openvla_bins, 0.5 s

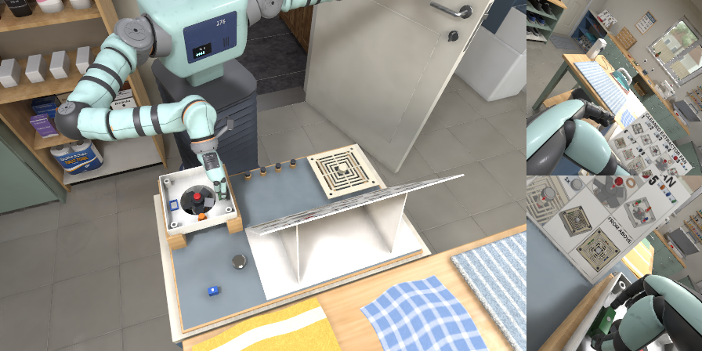R -112 34 816, 1 60 80, 31 76 -58, 26, tips 12 13 104, 13 65 105, 5 38 53. L 379 -511 817, -59 70 -39, -76 -65 -1, 81, tips 13 10 103, 18 -89 104, 3 -89 105. Base. Camera 1630, -1 -60 -80

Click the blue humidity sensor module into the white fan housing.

124 127 87 129 136 127 75 128 130 128 128 125 128 128 128 134 128 128 128 128 128 128 255 128 128 128 128 128 128 128 128 128 128 128 128
